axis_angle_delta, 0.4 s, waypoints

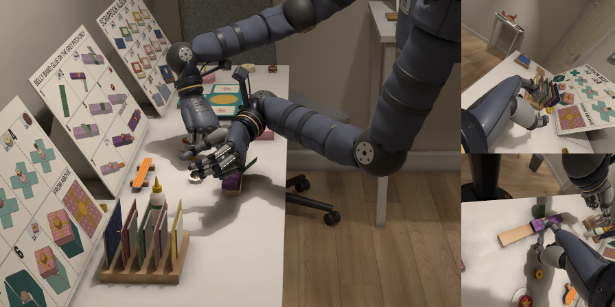R 532 -128 21, 6 -11 -99, -51 85 -13, 0, tips 33 78 95, 27 144 96, 5 40 64, -10 37 59, -22 38 54. L 529 147 124, 87 38 -31, 40 -92 0, 49, tips 15 -15 125, 24 -78 125, 7 -78 125, -10 -40 66, -21 -39 60. Camera 341 1471 740, 8 -91 -41, -100 -7 -3

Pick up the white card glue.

right position: 0.1 0.0 -0.2; rotation: -0.84 -0.53 0.10 0.7; gripper: 0.1; thumb: 0.0 0.0 0.0; index: 0.0 -0.3 0.4; middle: 0.0 0.1 0.0; ring: 0.0 0.0 0.0; little: 0.0 0.0 0.1
left position: 0.0 0.1 -0.6; thumb: 0.0 0.0 0.0; index: 0.0 0.0 0.0; ring: 0.0 0.0 0.0; little: 0.0 0.0 0.0
